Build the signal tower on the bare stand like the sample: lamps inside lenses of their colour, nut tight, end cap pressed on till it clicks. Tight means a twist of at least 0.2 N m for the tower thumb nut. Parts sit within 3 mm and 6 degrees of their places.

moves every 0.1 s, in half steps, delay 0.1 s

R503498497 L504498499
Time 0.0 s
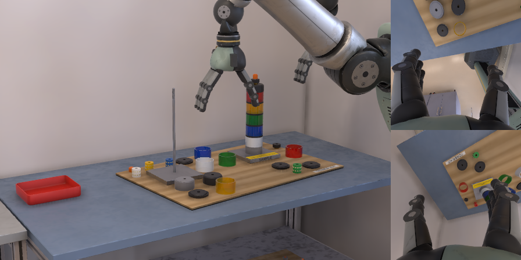C513 R593577743500600500404500473126t500425645i523574647m500574647r477574647e660500703 L519583663500600500596500527126t500576645i523426647m500426647r477426647e524495589

R503494497 L504494499
R504484499e496490499 L501484498e499486502
R504470499e496474501 L501470498e497472503
R504458499e496462499 L502456499e497458505
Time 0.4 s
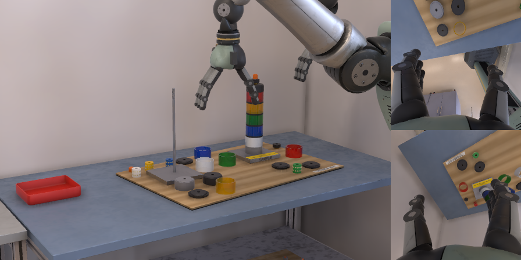C513 R593575743500600500404500473126t500425645i523574647m500574647r477574647e660498703 L519581663500600499596500527126t500576645i523426647m500426647r477426647e524494589

R503450497e493458496 L504448499e501454504
R503446497e492458494 L503446497e503454503
R502450499e493460496 L503450497e501456504
R504458499e496462499 L504458499e499458504
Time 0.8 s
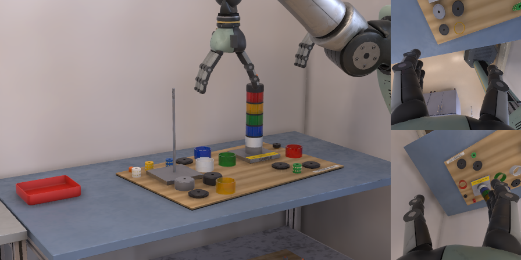C513 R593564743500600500404500473126t500425645i523574647m500574647r477574647e660489702 L519570663500600500596500527126t500576645i523426647m500426647r477426647e525484589

R504460499e496462499 L502458499e497458505
R504458499e496462499 L502456499e499458504
R503456497e496462499 L504456499e499458502
R503456497e496462499 L503456497e499458502
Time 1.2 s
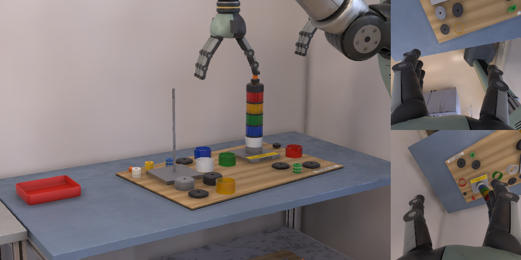C513 R593555743500600500404500473126t500425645i523574647m500574647r477574647e660480702 L519561663500600500596500527126t500576645i523426647m500426647r477426647e525475589

R503458497e493462498 L503456497e499460502
R504460499e494462500 L503458497e497460505
R504462499e496464501 L504464499e495462506
R504470499e497466505 L502470499e494464506
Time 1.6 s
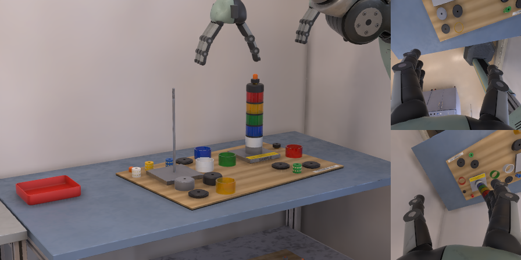C513 R593546743500600500404500473126t500425645i523574647m500574647r477574647e660471702 L519552663500600500596500527126t500576645i523426647m500426647r477426647e525466589

R503484497e497482503 L502484499e494480506
hold
L503498497
hold
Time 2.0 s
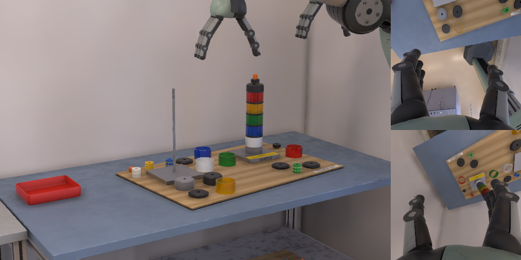C513 R593544743500600500404500473126t500425645i523574647m500574647r477574647e660466703 L519550663500600499596500527126t500576645i523426647m500426647r477426647e524462589

hold
hold
R504498499 B501502503
B502506510
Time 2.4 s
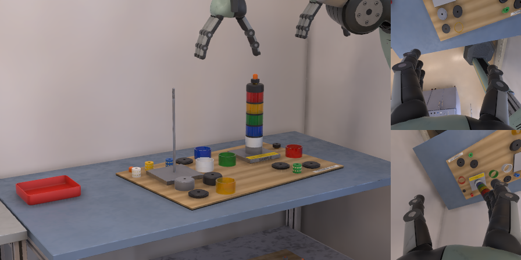C513 R593543743500600500404500473126t500425645i523574647m500574647r477574647e660466703 L519549663500600500596500527126t500576645i523426647m500426647r477426647e524462589

B504512521
B506518532
B509524542
B510530551
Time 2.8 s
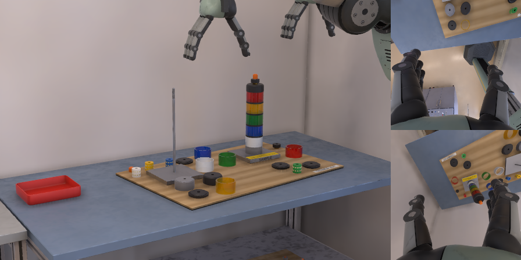C513 R578543739500600500406500466126t500425645i523574647m500574647r477574647e649466703 L510549654500600499594500534126t500576645i523426647m500426647r477426647e521462582

B511535559
B512538564
B513541570
B514544576
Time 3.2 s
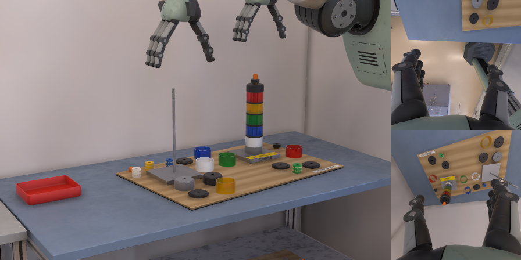C513 R540544724500600500414500449126t500425645i523574647m500574647r477574647e619466702 L487550628500600500587500550126t500576645i523426647m500426647r477426647e513462561

B514546580
B514547581
B514547579
B514546578
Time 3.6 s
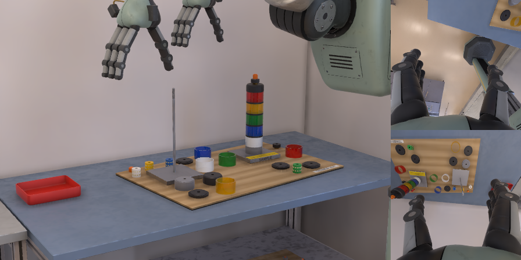C513 R495544694500600500428500430126t500425645i523574647m500574647r477574647e578466692 L467550589501600500572500569126t500576645i523426647m500426647r477426647e508462530

B514544576
B513540570
B512538565
B511534558
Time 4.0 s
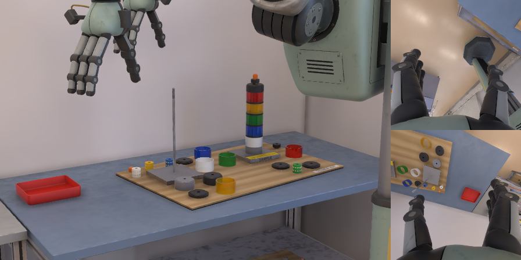C513 R461544658500600500446500416126t500425645i523574647m500574647r477574647e542466674 L458550549501600500555500583126t500576645i523426647m500426647r477426647e510462500

B510530551
B508524543
B506518533
B504513523
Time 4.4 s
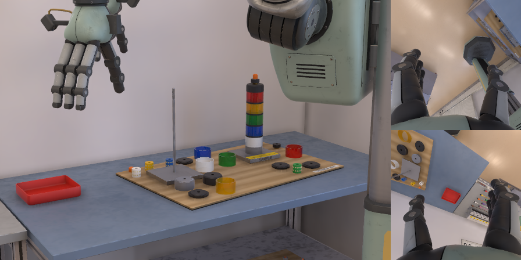C513 R444544631500600501458501409126t500425645i523574647m500574647r477574647e520466657 L456550522501600500543500591126t500576645i523426647m500426647r477426647e516462480

B502507511
hold
hold
hold
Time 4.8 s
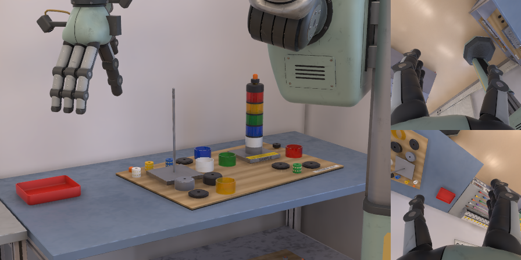C513 R441543625500600500461500408126t500425645i523574647m500574647r477574647e515466652 L457549517501600500540500592126t500576645i523426647m500426647r477426647e518462475

hold
hold
hold
Rr500506498
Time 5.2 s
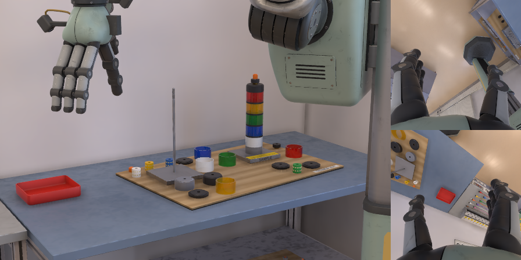C513 R441544625500600500461500408126t500425645i523574647m500574647r477574647e514466651 L457550517501600500540500592126t500576645i523426647m500426647r477426647e518462475

Rr500516492
Rr500516491
Rr500523485
Rr500516489
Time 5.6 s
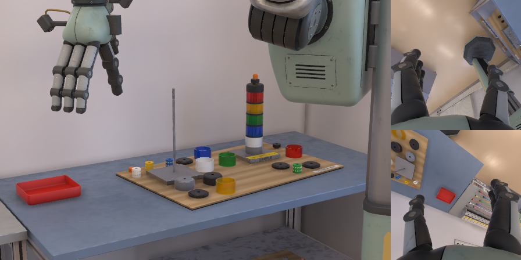C513 R441543625500600500461500408126t500425645i523574647m500574647r477588640e514466652 L457549517501600500540500592126t500576645i523426647m500426647r477426647e518462475

Rr500512491
hold
hold
R520524523t500502500i500498500m500498500
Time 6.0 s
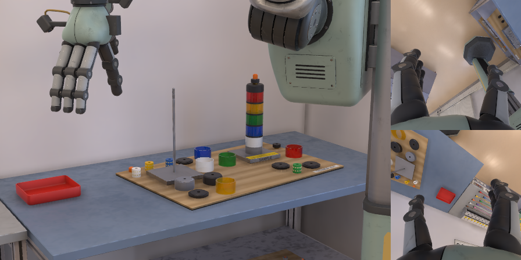C513 R441544625500600500461500408126t500424645i523574647m500574647r477602630e514466652 L457549517501600500540500592126t500576645i523426647m500426647r477426647e517462475

R537552545t500506500i500495500m500495500
R547572559502500506500t500509500i500492500m500492500
R550576562502502512500t500510500i500490500m500490500
R552578561502502514500t500510500i500489500m500489500e523522602
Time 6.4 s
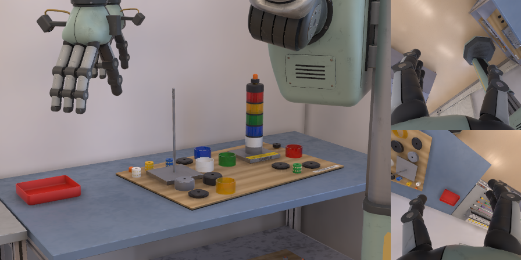C513 R448555634497600502461500408118t500431645i523567647m500567647r477603629e516468666 L457549517501600500540500592126t500576645i523426647m500426647r477426647e517462475

R554578559503502516500t500508500i500489500m500489500e527522590
R553578557505504517500t500507500i500489500m500489500e527526582
R554578559505504517500t500506500i500489500m500489500e527530575
R552578560504504520500t500506499i500489499m500489499e527532569
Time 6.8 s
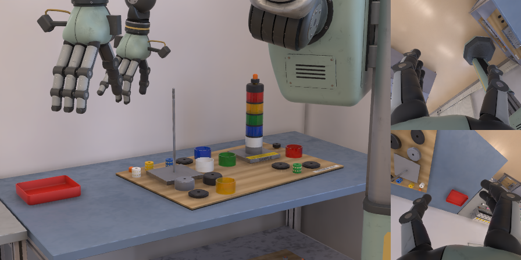C513 R459573647485599505458498409096t500441646i523554647m500554647r477603629e522473687 L457549517501600500540500592126t500576645i523426647m500426647r477426647e518462475

R552580561504504520500t500507499i500489499m500489499
R553580563506504519500t500508499i500496500m500496500
R553580563506504519500t500509499i500496500m500496500e525560561
R552578560506504519500t500509500e531572566
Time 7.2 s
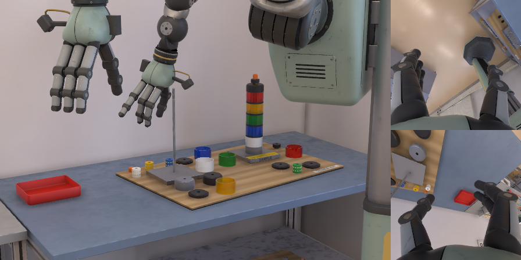C513 R469590661471595509456495410078t500448645i523544646m500544646r477603629e528481702 L457549517501600500540500592126t500576645i523426647m500426647r477426647e517462475

R554580561506504519500t500501500i500496500m500496500e538588570
R552580560506504519500t500513500i500487499m500487499r500497503e555608577
R550580560506504519500t500501500i500499500m500499500r500499500e568616573
R550580560505504517500t500503500e582608565
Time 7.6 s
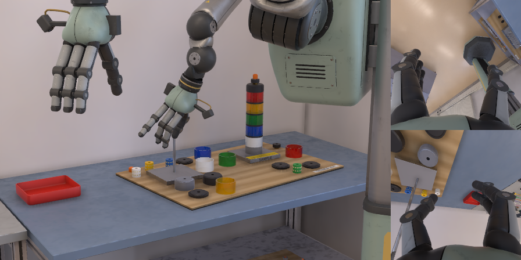C513 R479608674459590514454493411063t500456645i523537646m500537646r477602630e537499717 L457549517501600500540500592126t500576645i523426647m500426647r477426647e517462475

R546576555505502515500t500501500r500501499e595598552
R536568543505502511500t500501500r500504496e583584538
R526554530504502507500r500504496
R513528515r500504496
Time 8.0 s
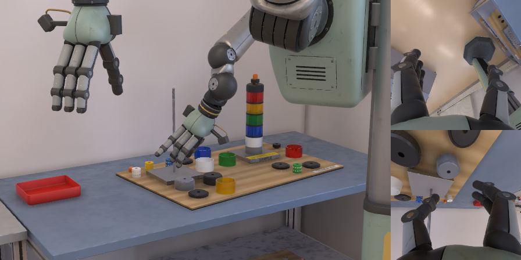C513 R487624685451585518453492412066t500457645i523540646m500540646r477600632e555521729 L457549517500600500540500592126t500576645i523426647m500426647r477426647e518462475

R506512505501500502500r500502498
hold
hold
hold
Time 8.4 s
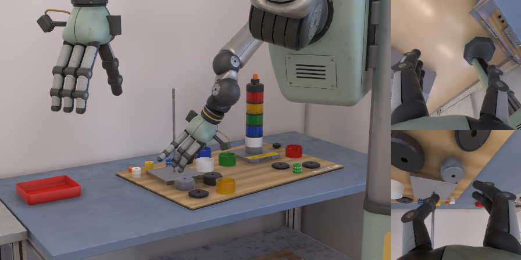C513 R488626686450585519453492412066t500457645i523541646m500541646r477599632e559524730 L457549517501600500540500592126t500576645i523426647m500426647r477426647e517462475

hold
R502496499r500503498
hold
Rr500504496
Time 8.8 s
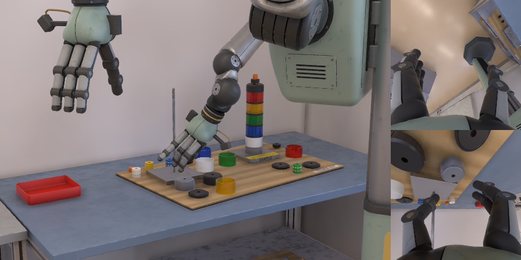C513 R488626686450585519453492412066t500457645i523541646m500541646r477600632e559524730 L457549517501600500540500592126t500576645i523426647m500426647r477426647e517462475

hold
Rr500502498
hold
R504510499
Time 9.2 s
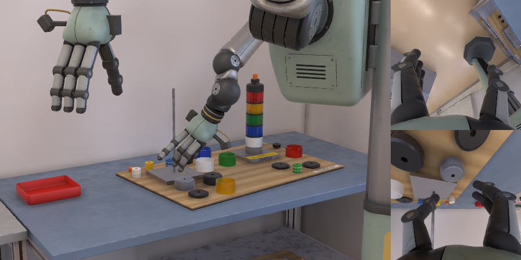C513 R488626686450585519453492412066t500457645i523541646m500541646r477602629e559524730 L457549517501600500540500592126t500576645i523426647m500426647r477426647e517462475

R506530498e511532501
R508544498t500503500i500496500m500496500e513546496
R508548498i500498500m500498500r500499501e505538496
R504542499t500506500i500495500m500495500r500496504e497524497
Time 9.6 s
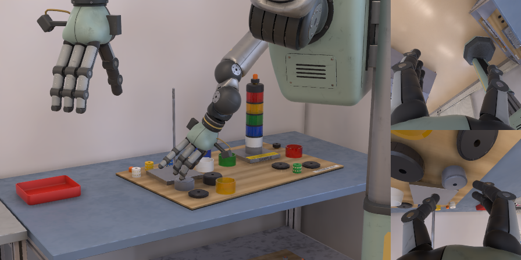C513 R489633685450585519453492412064t500458645i523539646m500539646r477603629e560529730 L457549517501600500540500592126t500576645i523426647m500426647r477426647e517462475

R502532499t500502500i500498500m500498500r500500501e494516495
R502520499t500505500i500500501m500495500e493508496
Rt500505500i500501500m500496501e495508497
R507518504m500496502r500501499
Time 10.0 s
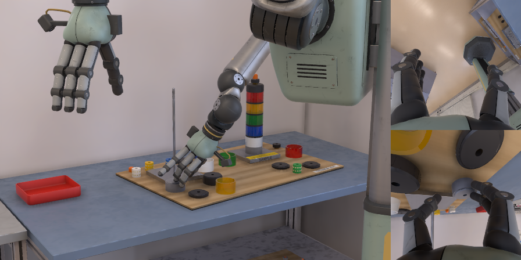C513 R488637685449584518453490412056t500462645i523538647m500536645r477601630e560532729 L457549516500600500540500592126t500576645i523426647m500426647r477426647e517462475

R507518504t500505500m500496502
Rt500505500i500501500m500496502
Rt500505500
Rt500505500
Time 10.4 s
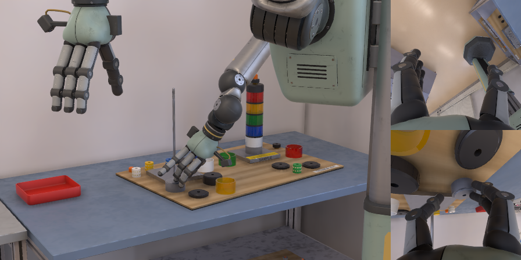C513 R488637685448584517453489412050t500467645i523538647m500535645r477601631e561533729 L457549517500600500540500592126t500576645i523426647m500426647r477426647e517462475

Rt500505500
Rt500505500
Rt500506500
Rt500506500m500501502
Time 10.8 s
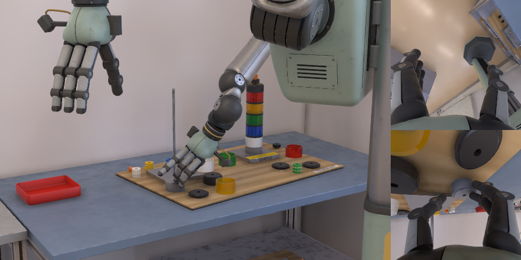C513 R488637685448584517453489412044t500472645i523538647m500535645r477601631e561533729 L457549517500600500540500592126t500576645i523426647m500426647r477426647e517462475

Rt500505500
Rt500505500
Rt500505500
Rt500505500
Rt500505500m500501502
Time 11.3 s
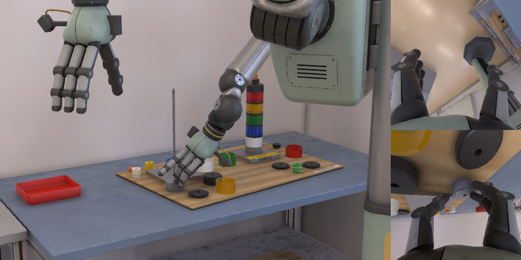C513 R488637685448584517453489412039t500479645i523538647m500535645r477601631e561533729 L457549517500600500540500592126t500576645i523426647m500426647r477426647e517462475

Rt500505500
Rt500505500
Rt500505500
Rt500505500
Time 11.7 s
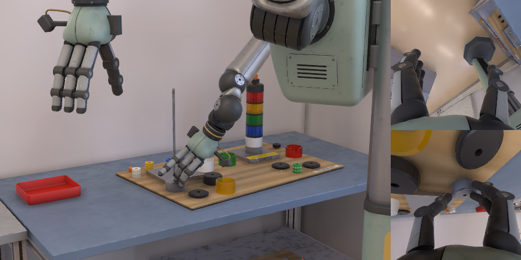C513 R488637685448584517453489412034t500484645i523538647m500536645r477601631e561533729 L457549517500600500540500592126t500576645i523426647m500426647r477426647e517462475

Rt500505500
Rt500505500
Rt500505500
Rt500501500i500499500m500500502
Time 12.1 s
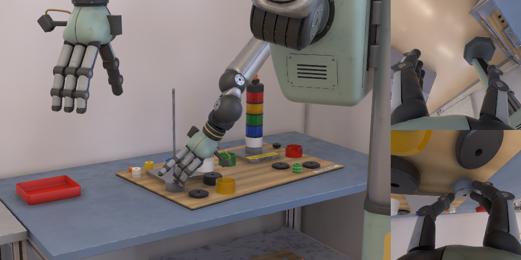C513 R488637685448584517453489412029t500489645i523538647m500536645r477601631e561533729 L457549517500600500540500592126t500576645i523426647m500426647r477426647e517462475

R507510504t500499499i500498500m500499502r500502498
R507492504t500491500i500497500m500498502
R504472501t500486500i500489500m500491501
R495454497504502499500t500481500i500491500m500492500
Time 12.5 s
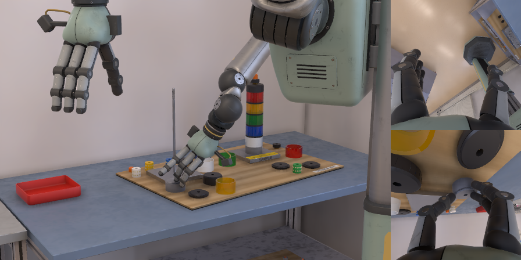C513 R489637685449584517453490412029t500489645i523537647m500536646r477601631e561532729 L457549517501600500540500592126t500576645i523426647m500426647r477426647e517462475

R492450494502506499500t500487500i500491500m500492500r500503497e478480496
R484462490500508500500t500488500i500499500m500499500e464482490
R478474488500508500500t500495500i500499500m500498500
R476486489502510499500t500494500i500503500m500503500
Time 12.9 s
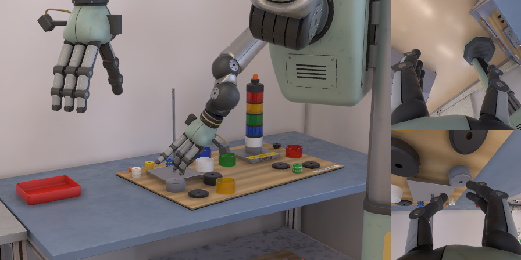C513 R487628684450584520450491414037t500473645i523528647m500528646r477601631e558528729 L457549517500600500540500592126t500576645i523426647m500426647r477426647e517462475

R480494489502508499500t500493500i500506500m500506500
R490498495500504500500t500490500i500509500m500510500
Rt500489500i500511500m500511500
hold
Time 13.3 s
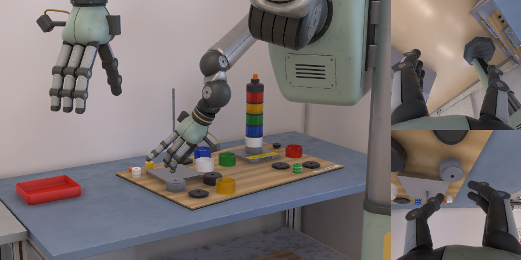C513 R482626682451584523446491416049t500466645i523533647m500533646r477601631e550528726 L456549517501600500540500592126t500576645i523426647m500426647r477426647e517462475

hold
hold
R502500499
R502500499
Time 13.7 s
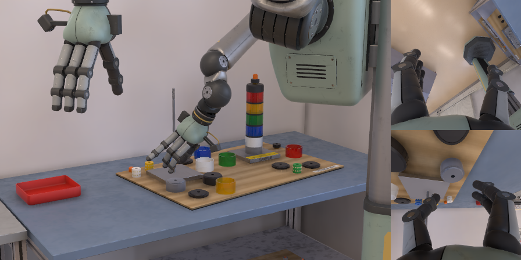C513 R483626682451584523446491417064t500458645i523541647m500540646r477601631e550528726 L457549517501600500540500592126t500576645i523426647m500426647r477426647e517462475

hold
hold
R502520501
R502542501t500502500i500498500m500498500r500502498
